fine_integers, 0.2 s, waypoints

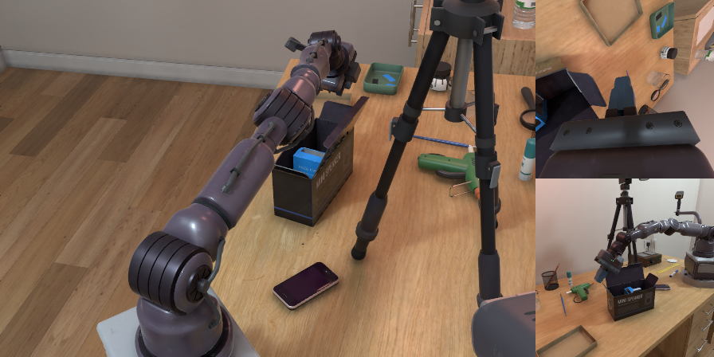R 562 435 946, 51 39 -77, 67 38 64, 0. Camera -150 -553 1627, 37 70 -61, 86 -50 -5
56153,43479,94561,13378,23771,9103,0

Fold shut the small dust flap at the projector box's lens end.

56192,43431,92825,13373,23795,9110,0
